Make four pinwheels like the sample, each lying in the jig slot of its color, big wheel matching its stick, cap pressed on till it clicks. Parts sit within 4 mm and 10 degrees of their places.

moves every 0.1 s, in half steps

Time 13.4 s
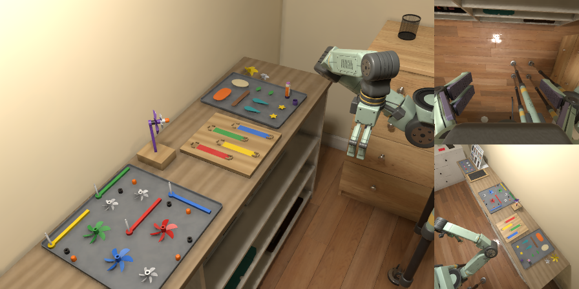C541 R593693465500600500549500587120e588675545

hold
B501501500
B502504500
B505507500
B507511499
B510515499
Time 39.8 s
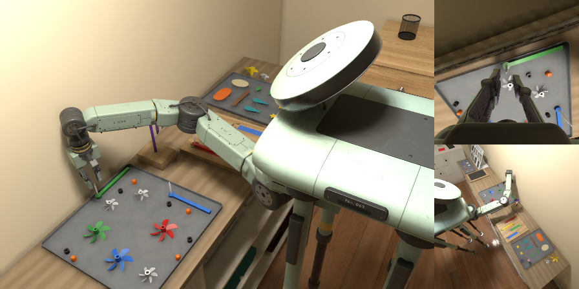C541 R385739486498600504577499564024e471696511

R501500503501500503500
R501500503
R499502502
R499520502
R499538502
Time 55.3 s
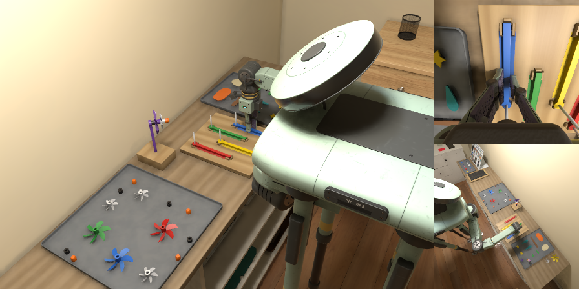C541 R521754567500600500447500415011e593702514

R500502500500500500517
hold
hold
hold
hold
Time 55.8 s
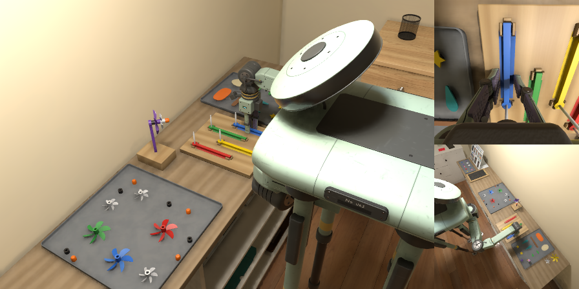C541 R521754567500600500447500415028e593702514

hold
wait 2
R500476500500498500500
R497448496500496500500
R486428482500492500500
R471428467500492500500
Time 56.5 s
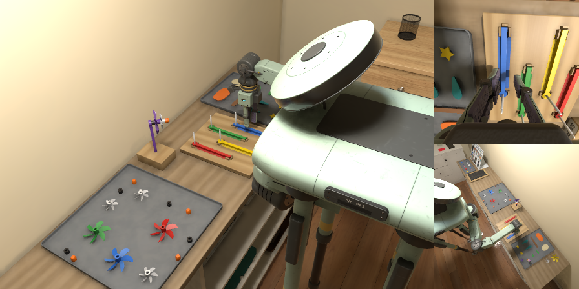C541 R519743565500600500451500413028e593698514

R455452446500492500500
R442484426500492500500
R434502419500490500500
R432506418498490499500
R432508418497492501500
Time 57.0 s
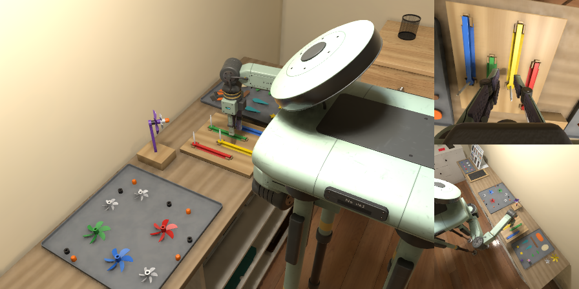C541 R503739545501600501458501409028e588692516

R434508419497492501500
R432508418499490502500
R433508422499492502500
R429508425498492499500
R424508427498492499500
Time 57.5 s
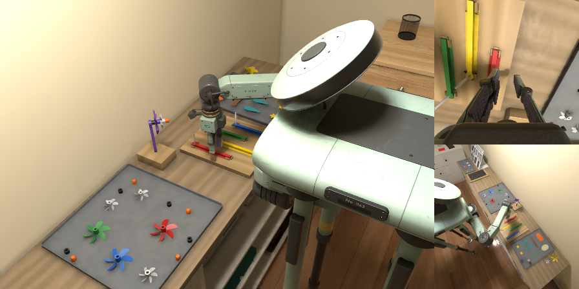C541 R484741523501600500466501406028e576688523

R421508432499492502500
R418506440499492502500
R412506443499490502500
R409506449499490502500
R406506456499492502500
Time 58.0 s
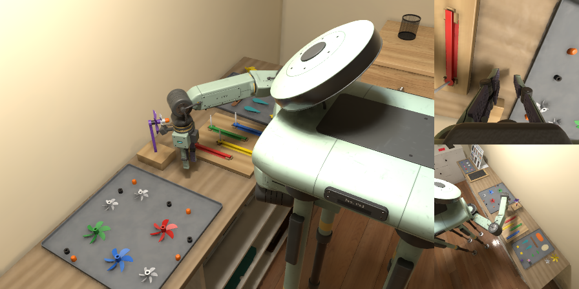C541 R461743507501600500474500404028e550683531

R403506461499492502500
R401506467499492502500
R398506472499492502500
R399504475502492501500
R396504476502490501500
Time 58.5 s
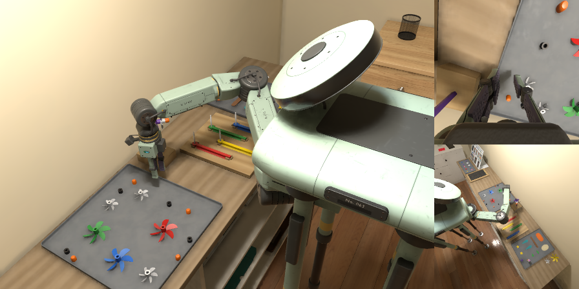C541 R433745499501600500481500402028e520683531

R397506479501490503500
R397506480499492502500
R399508479499492502500
R406510480501492503500
R427518486501494503500
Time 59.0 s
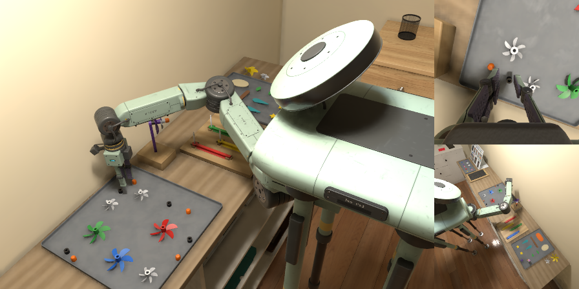C541 R407747493501600500489500401028e493686524

R453524491501496503500
R478518499
hold
R499500502
hold
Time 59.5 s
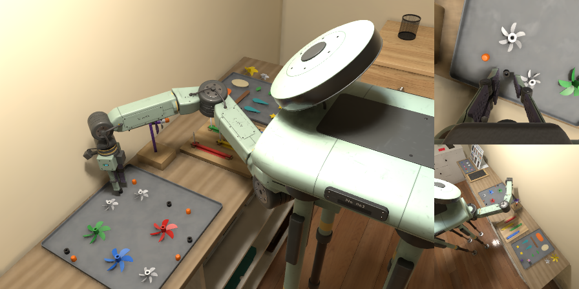C541 R402750492500600500490500400028e488688522

R500502500500498500500
R502516501
R502530501
R502536501
R500530500
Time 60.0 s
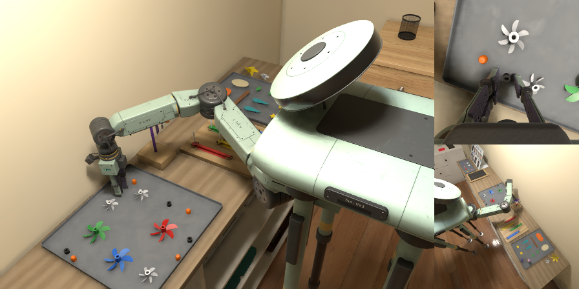C541 R403756492500600500491500400028e488691523

R500518500
hold
hold
R500500500500500500472
hold
hold
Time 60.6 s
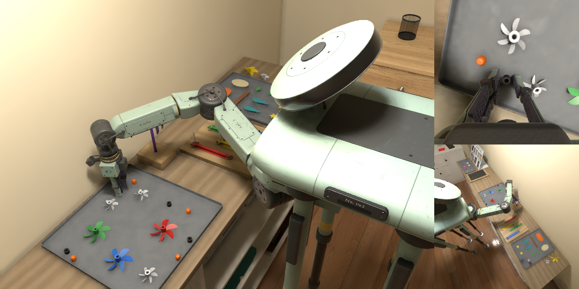C541 R403757492500600500491500400025e488692523

hold
hold
hold
hold
hold
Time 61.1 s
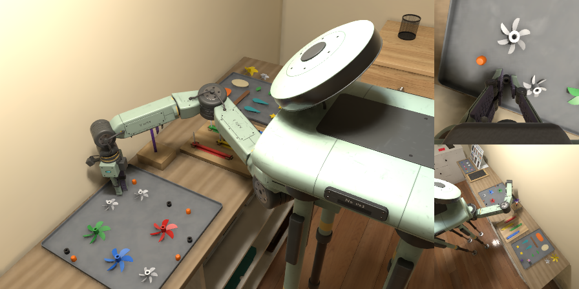C541 R403757492500600500491500400013e488692523

hold
hold
R514480502
R532464506
R559460514e557482524
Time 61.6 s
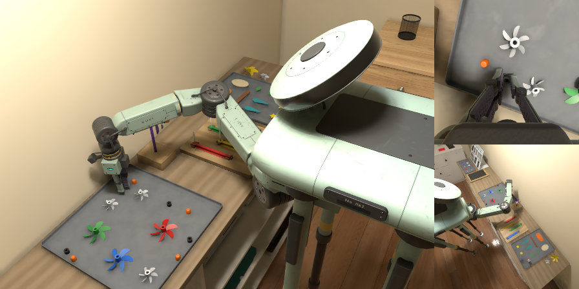C541 R406753493500600500491500400013e491689524

R584470519
R598476521
R604480522
R605484525
R604486524
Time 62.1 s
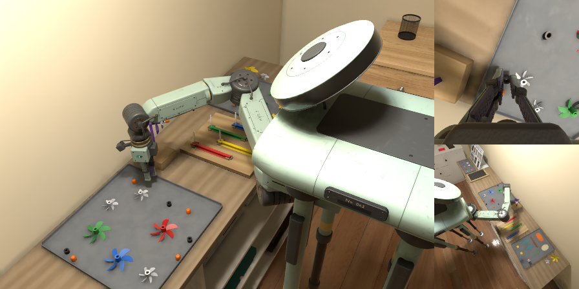C541 R431747499499600500491500400013e516685532

R604486524
R602484528
R601484534
R600484542
R594484550
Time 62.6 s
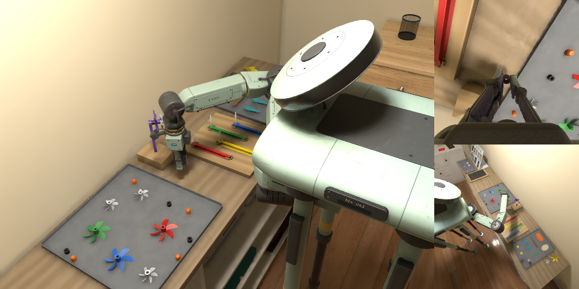C541 R459743507499600500491500400013e546684532

R588482557
R580482564
R576480573
R571480579
R562480584
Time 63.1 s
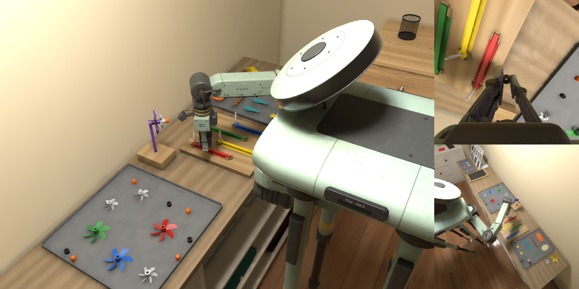C541 R480738525499600500491500400013e570688526

R555480590
R552482593
R549482594
R546482594e514492489
R546484596e509476486
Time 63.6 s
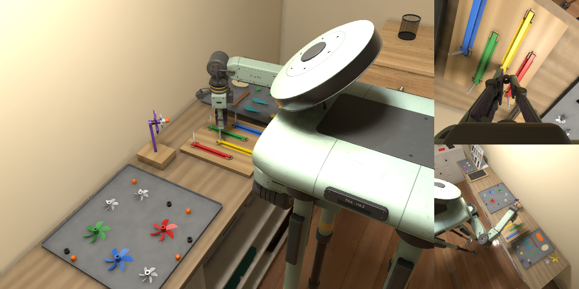C541 R494732550500600499491499400013e578690522

R547486597e504482491
R546494594
R543504588
R533518566
R521526541
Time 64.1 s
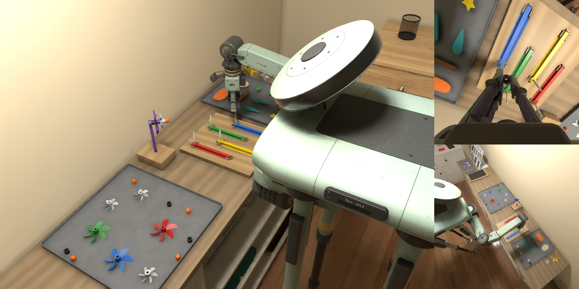C541 R506732573500600499491499400013e578690522

R509522519
hold
hold
hold
R497512501
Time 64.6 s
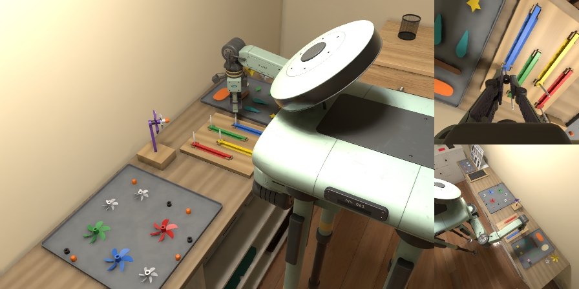C541 R507735575500600500491500400013e578691522

R497526501
R497536501
R500540500
R500548500
R500552500
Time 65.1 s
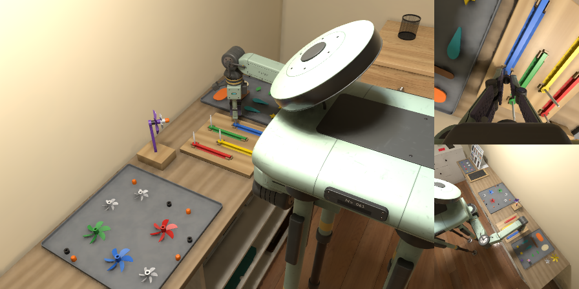C541 R507745576500600500491500400013e579696523

R500544500
R500530500
R500514500
hold
hold
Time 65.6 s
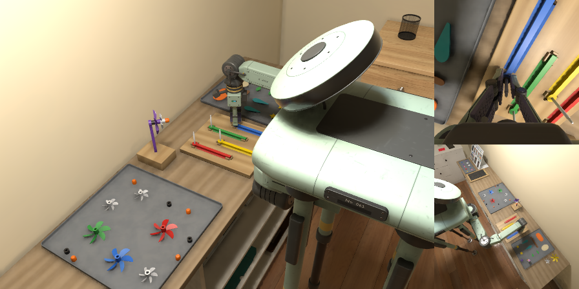C541 R507751576500600500491500400013e580699523

R500500500500500500515
hold
hold
hold
hold
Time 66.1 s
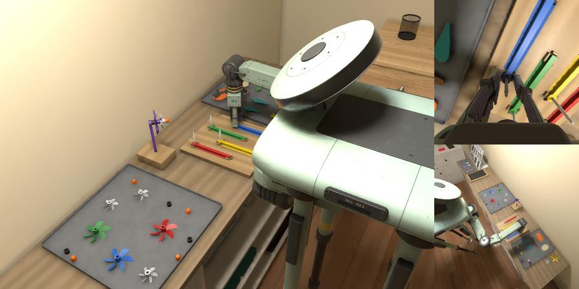C541 R507751576500600500491500400028e580699523

hold
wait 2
R500474500500498500494
R500446500500496500500
R498422495500494500500
R492414485500492500500
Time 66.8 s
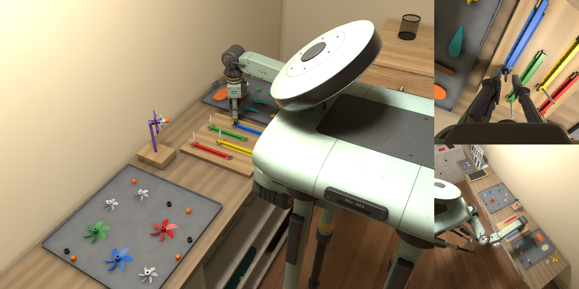C541 R507739575500600500494500400022e579694523

R473430459500490500500
R453456430500490500500
R442480416500488500500
R443494414498490499500
R442502411498490499500
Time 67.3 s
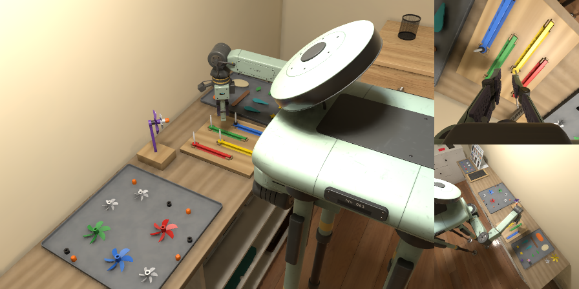C541 R494730555500600501504501400022e576687522

R442504411497490501500
R440506410497490501500
R443508414500490500500
R439508412500490500500
R438508411497490501500
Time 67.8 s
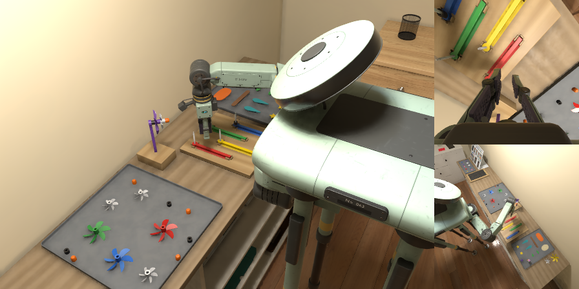C541 R478732531501600501514501401022e568684525

R436508415497490501500
R435508417499490502500
R432508418499490502500
R429508421499490502500
R430506423498490499500e403516523
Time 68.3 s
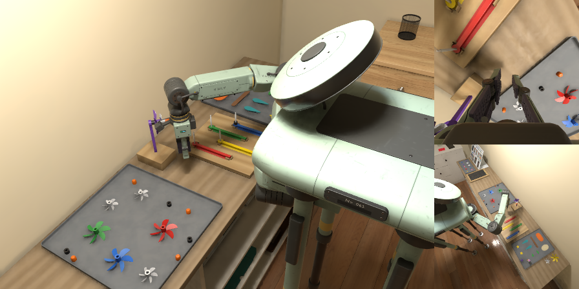C541 R459734509500600501523501403022e549680530

R425506423498490499500e398520521
R426508428499490502500e403502505
R424508427499490502500e401494496
R425506430499490502500
R421506432499490502500
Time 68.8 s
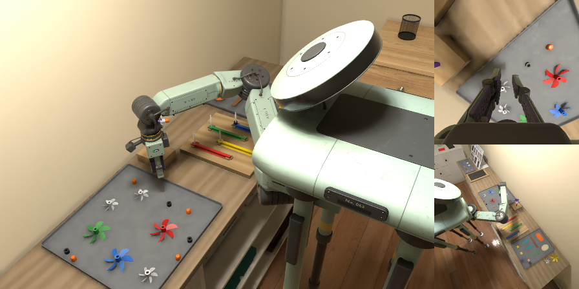C541 R439736489500600500532500405022e521681531

R421506432499490502500e392524485
R419508432499490502500e390534480
R419508432499490502500e400518469
R420506430502490501500
R420506430501490503500
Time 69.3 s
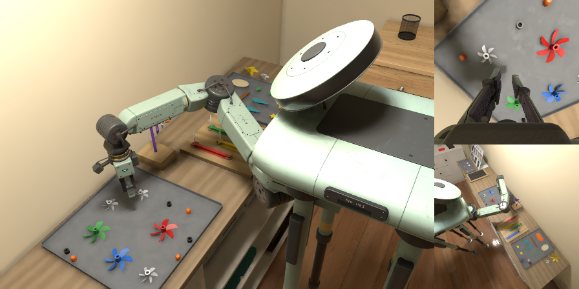C541 R417738470501600500541500409022e492685523

R421508432501490503500
R419508432499490502500
R418506431499490502500
R418506431499490502500
R419508432501490503500
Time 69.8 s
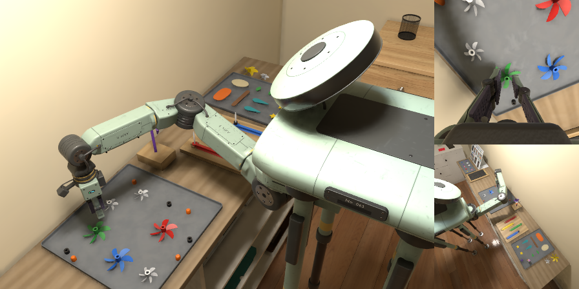C541 R395740451501600500549499413022e469687506

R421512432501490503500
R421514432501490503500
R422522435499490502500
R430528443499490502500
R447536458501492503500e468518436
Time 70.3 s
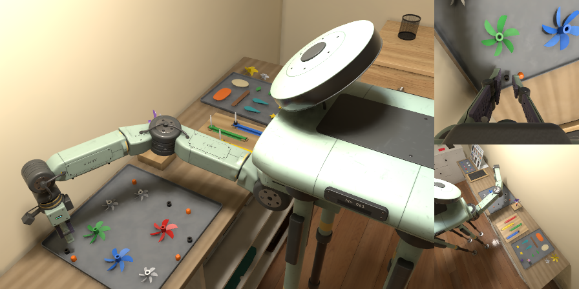C541 R375746433501600500557499418022e452692482

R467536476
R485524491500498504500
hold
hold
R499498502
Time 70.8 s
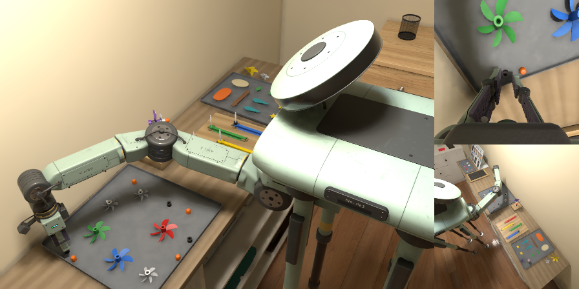C541 R372750431500600500558501419022e450694477

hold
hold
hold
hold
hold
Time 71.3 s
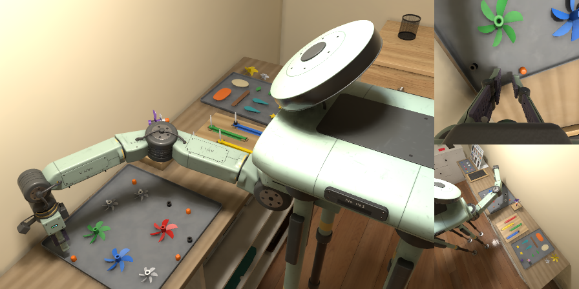C541 R372750431499600500558501419022e450694477

hold
R498500504500486500506
R496500509498468499500
R494500513498454499500
R493500514500446500500
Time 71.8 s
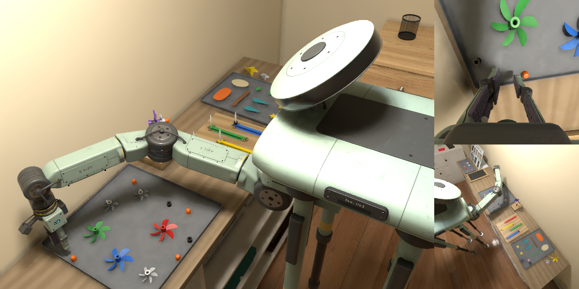C541 R371750433500600499577500437028e450695478

R492500516502442501500
R492500516500440500500
R492502516501438498500
R492502516500438500500
R492500516500438500500
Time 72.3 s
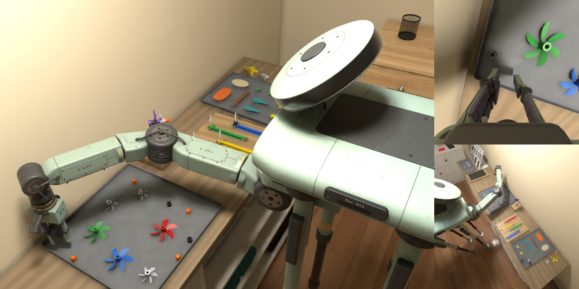C541 R369750438500600500599500489028e450697478

R492498518500438500500
R493500514500440500500
R492500516500438500500
R492500516500438500500
R492500516500438500500
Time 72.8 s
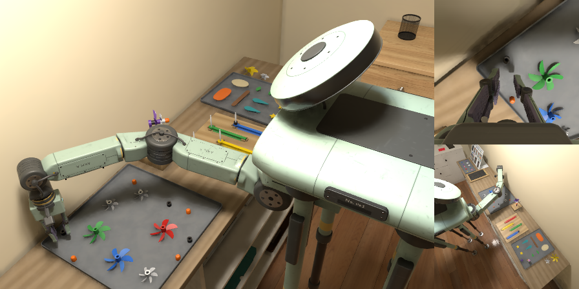C541 R367750442500600500589500545028e449698478

R492500516502438501500
R492500516502438501500
R492500516500436500500
R492502516500438500500
R492502516500440500500
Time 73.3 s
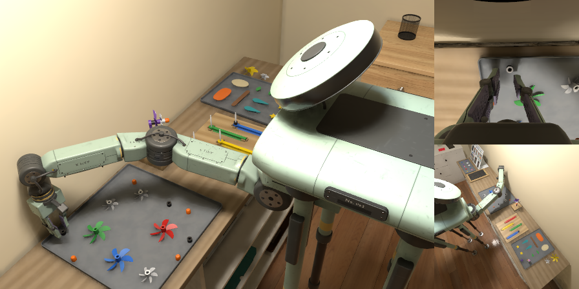C541 R365750447500600500550500587028e449699478

R492500516500444500500
R494498513500452500500
R496500509500466500500
R497500505500482500500
hold
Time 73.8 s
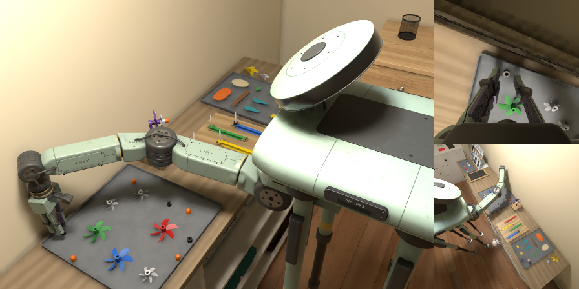C541 R364750449500600500519500598028e449700478

hold
R502516501
R503532499
R503538499
R500530500
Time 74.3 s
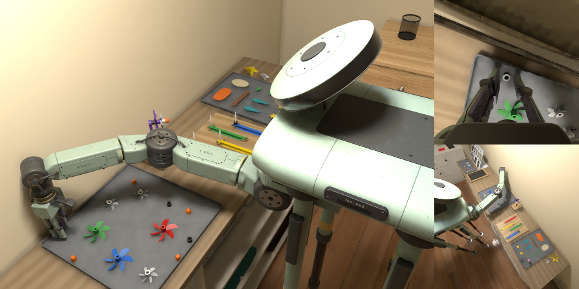C541 R364756449500600500520500598028e449702479

R500518500
hold
hold
R500498500500500500472
hold
R500500500
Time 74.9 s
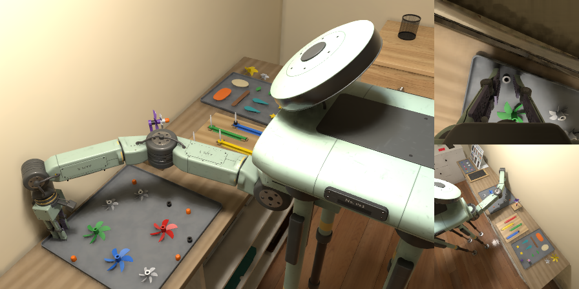C541 R364757449500600500520500598023e449703479

hold
hold
hold
hold
hold
